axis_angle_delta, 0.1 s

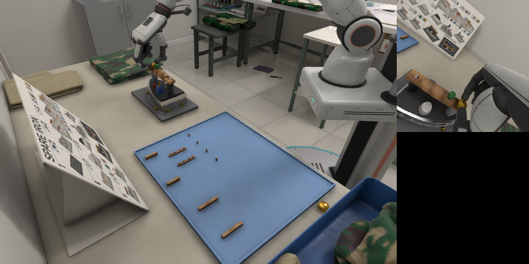R 801 6 132, 0 0 -100, 76 65 0, 8, tips 23 46 154, 26 86 157, 9 63 98, -14 59 88, -31 58 79. Base. Camera 537 955 551, 7 -79 -61, -100 -8 -2

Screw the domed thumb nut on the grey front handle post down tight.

position: -0.1 0.1 0.0; rotation: -0.32 -0.95 -0.03 0.1; gripper: 1.5; thumb: 0.1 -0.4 0.0; index: 0.0 0.4 0.0; middle: 0.0 0.0 0.0; ring: 0.0 0.0 -0.1; little: 0.0 0.0 0.0
base: 0.0 0.0 0.0
